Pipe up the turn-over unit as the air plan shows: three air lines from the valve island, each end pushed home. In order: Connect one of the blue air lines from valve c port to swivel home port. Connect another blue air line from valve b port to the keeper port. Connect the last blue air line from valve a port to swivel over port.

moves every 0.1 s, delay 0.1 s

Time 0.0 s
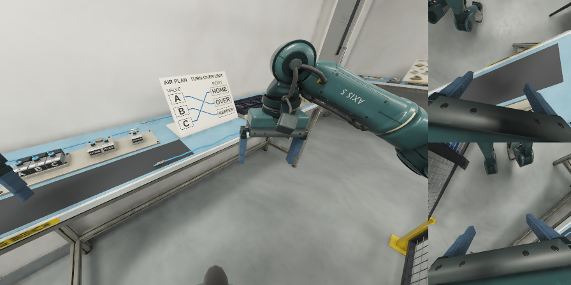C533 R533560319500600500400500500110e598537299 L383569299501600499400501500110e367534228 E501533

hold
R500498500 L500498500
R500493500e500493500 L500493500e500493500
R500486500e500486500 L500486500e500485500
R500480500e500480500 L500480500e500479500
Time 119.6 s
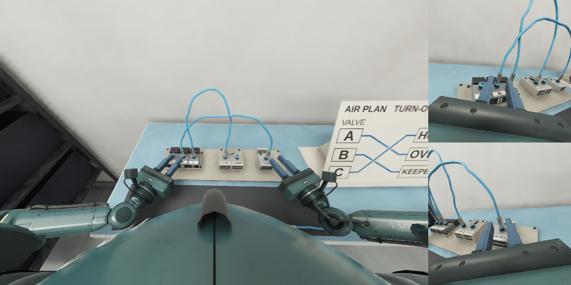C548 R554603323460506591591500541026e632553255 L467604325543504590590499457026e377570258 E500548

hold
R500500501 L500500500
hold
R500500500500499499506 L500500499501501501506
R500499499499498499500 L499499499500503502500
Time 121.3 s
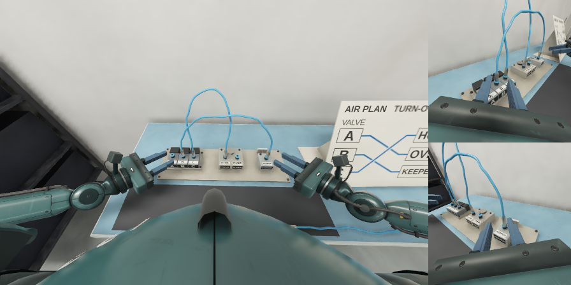C548 R555599320441526576577490563032e636542239 L463599321570522568566518427032e368551248 E500548

R501499497496493493500 L495498497498508509500
R501498498497494493500 L495499497498508509500
R501499498497494493500 L495498497497508509500
R502500499496494492500 L494500498497508510500
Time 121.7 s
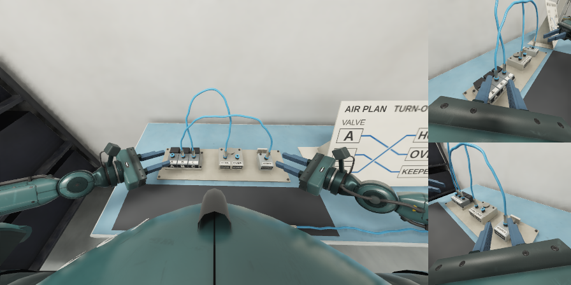C548 R555598319437535569570486570032e636540235 L461598320573532560555523420032e367547245 E500548

R502501498496493492500 L495500499497507510500
R501501497496493492500 L495501498497506510500
R502501497496493492500 L495501498497506511500
R503501496496494492500 L495502498496506511500
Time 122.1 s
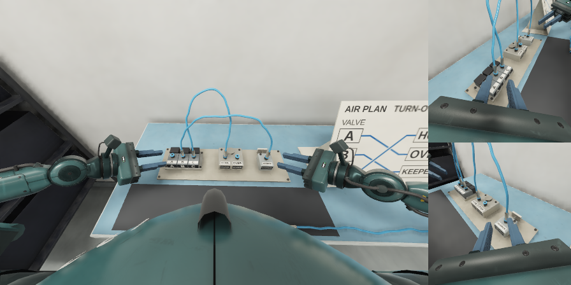C548 R556598318436547560559482578032e636540234 L458598319573547549541526413032e367544245 E500548

R503501497496494491500 L494502498496506511500
R502503497495494490500 L494502497496506511500
R503503497495494490500 L494502498496505511500
R504503497496494490500 L493504498496505512500e501505506
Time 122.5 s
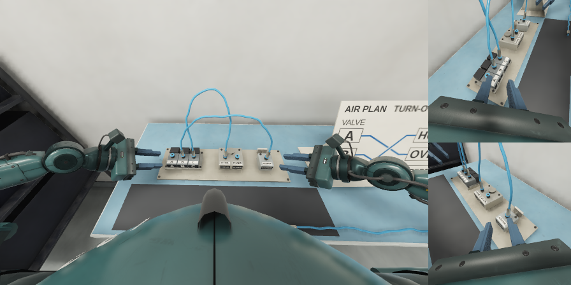C548 R557599317437558552550480584032e636539235 L456599318569560540530527408032e367544246 E500548

R504503498496494489500 L492504498496505512500
R504503498495494488500 L492504498496504512500
R505504498494494488500 L492504499496504512500
R506505498494494488500 L492505498495504513500
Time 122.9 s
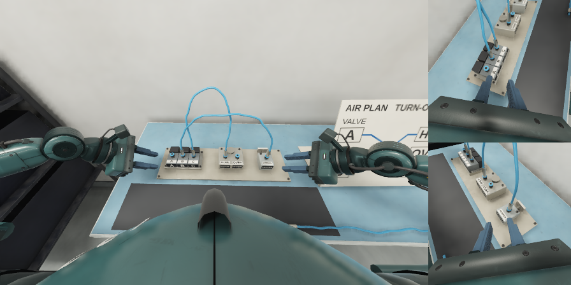C548 R559599315443571542539478589032e636539237 L453599317560574531518525405032e368545249 E500548

R506505498494494487500 L492505498495503513500
R507505499494494487500e498497518 L492505498495503513500
R508505499494494486500 L491506498495503514500e506506516
R508507498494493486500 L491507499495503514500
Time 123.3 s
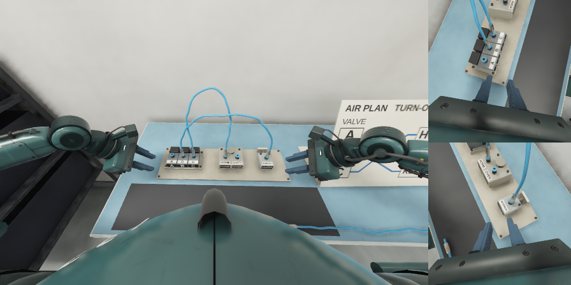C548 R562602315456585529525481595032e635540244 L449602316544587522508520402032e369546255 E500548

R508508499493494486500 L490508498494502514500
R509507499493495485500e495499525 L490505499495501514500
R510507499493495484500 L490506499495501514500
R511508499493494484500 L489507499494501515500
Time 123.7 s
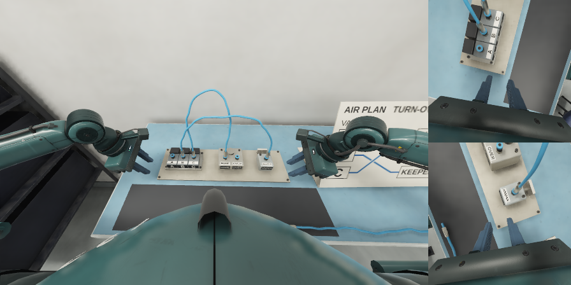C548 R565606314471594518514486598032e633541254 L445606316528595514501514401032e372550262 E500548

R510509498492495485500 L490508499494500514500
R510508498493496485500 L491507500494500513500
R508506498494497488500e492497521 L492506500495500511500
R505504499495498491500 L494504499497499508500e507501512
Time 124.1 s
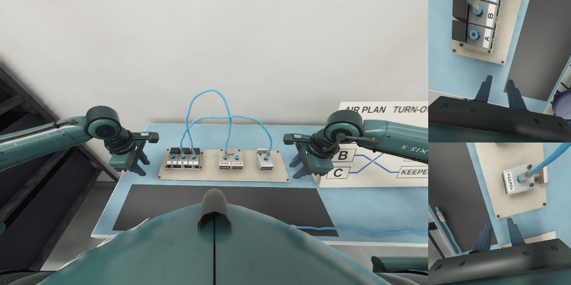C548 R570610313496600505503495600032e630541265 L440609315505600504498504400032e376553271 E500548

R503502499497499494500 L496503499498499505500
hold
hold
R500500500
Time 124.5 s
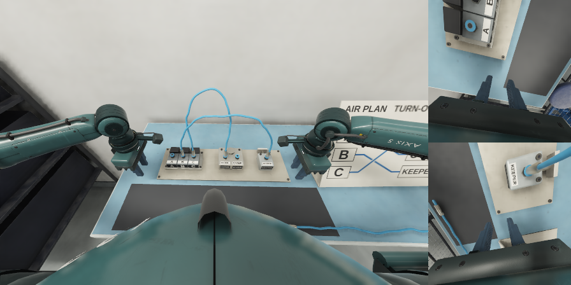C548 R571610313506600500501500600032e628539269 L438610315497600501499501400032e378552274 E500548

hold
B497498500
B490493500
B479486500
B468478500
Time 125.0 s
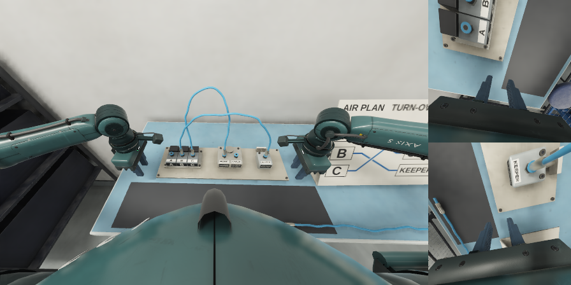C548 R572610313506600500501500600032e628539270 L439610315497600500499500400032e378552274 E500548

B460472500
B455469500
B453468501
B454469501
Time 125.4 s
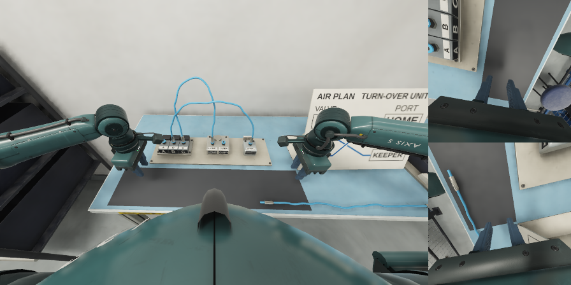C548 R571610313505600500501500600032e626539272 L438610315497600500499500400032e376552276 E500548

B459472500
B466477500
B474482500
B485490500
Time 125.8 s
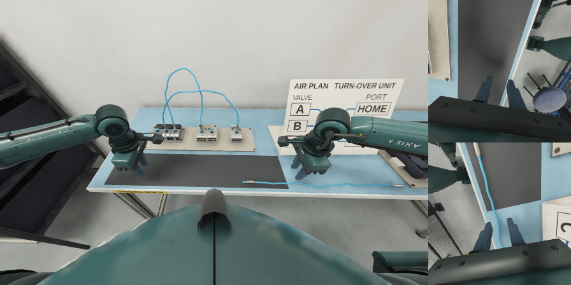C548 R571610313505600500501500600032e628539270 L438610315496600501499501400032e378552274 E500548

hold
B501498500
B502495500
B500490500
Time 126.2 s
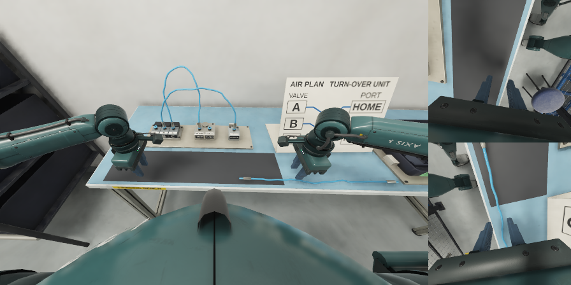C548 R572610313506600500501500600032e628539269 L439610315497600501499500400032e378552274 E500548

B499486500
B499483500
B499480500
B499477500
